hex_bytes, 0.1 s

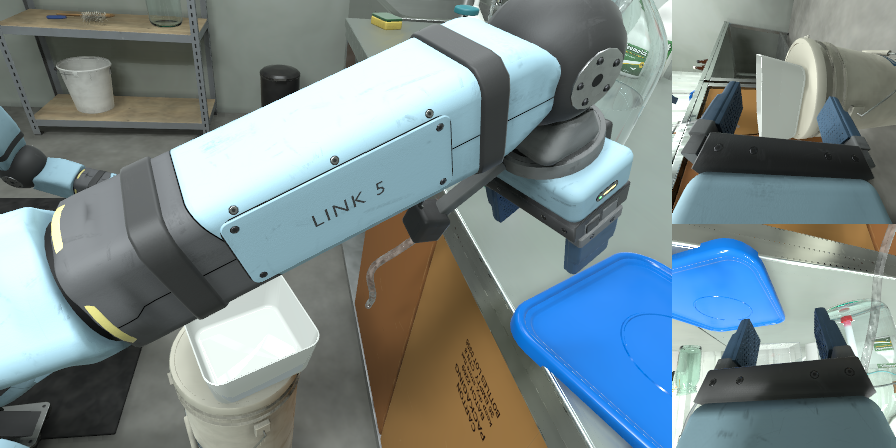R 202 210 293, 44 86 25, -50 1 87, 68. L -274 652 668, 16 21 -97, -3 98 20, 94. Camera 1199, 5 60 80, 100 -8 0

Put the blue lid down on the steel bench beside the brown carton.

82581D7B8800800800000800800801800800800000
